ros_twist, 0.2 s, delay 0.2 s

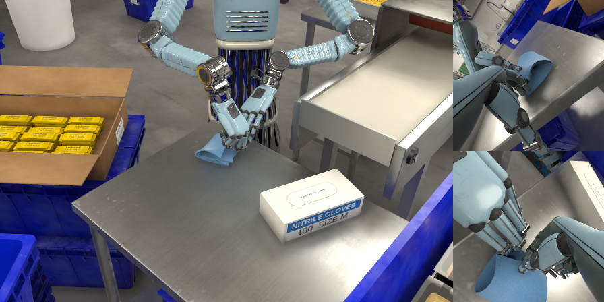R 547 -83 47, -31 -41 -86, 51 69 -51, 0, tips 18 75 127, 18 95 127, 7 68 79, -10 65 57, -22 62 51. L 467 -10 21, 12 13 -98, -76 65 0, 108, tips 16 -23 126, 24 -156 127, 7 -155 127, -11 -156 122, -28 -156 103. Camera 1676 -138 881, -79 3 -61, 4 100 0

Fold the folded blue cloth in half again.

right_twist: {linear: {x: 0.000, y: 0.000, z: 0.000}, angular: {x: 0.00, y: 0.00, z: 0.00}}
right_gripper: {position: 0.000}
right_thumb: {thumb_x: 0.000, thumb_y: 0.000, thumb_z: 0.000}
right_index: {index_x: 0.000, index_y: 0.000, index_z: 0.000}
right_middle: {middle_x: 0.000, middle_y: 0.000, middle_z: 0.000}
right_ring: {ring_x: 0.000, ring_y: 0.000, ring_z: 0.000}
right_little: {little_x: 0.000, little_y: 0.000, little_z: 0.000}
left_twist: {linear: {x: -0.001, y: 0.001, z: 0.009}, angular: {x: 0.00, y: 0.00, z: 0.00}}
left_gripper: {position: 0.108}
left_thumb: {thumb_x: 0.000, thumb_y: 0.000, thumb_z: 0.000}
left_index: {index_x: 0.000, index_y: 0.000, index_z: 0.000}
left_middle: {middle_x: 0.000, middle_y: 0.000, middle_z: 0.000}
left_ring: {ring_x: 0.000, ring_y: 0.000, ring_z: 0.000}
left_little: {little_x: 0.000, little_y: 0.000, little_z: 0.000}
